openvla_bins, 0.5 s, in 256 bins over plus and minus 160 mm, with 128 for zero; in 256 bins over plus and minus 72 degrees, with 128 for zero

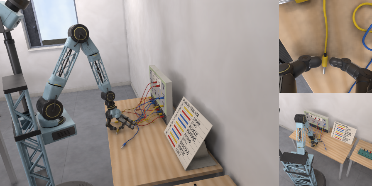R -163 272 1708, 22 91 34, 96 -15 -23, 16, tips 0 -21 158, 30 125 157, 0 19 160, -30 124 157. Base. Camera 888, -7 -93 -37

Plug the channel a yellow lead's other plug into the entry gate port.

128 134 130 128 128 128 6 128 133 128 128 128 128 128 124 128 128 128 128 128 128 128
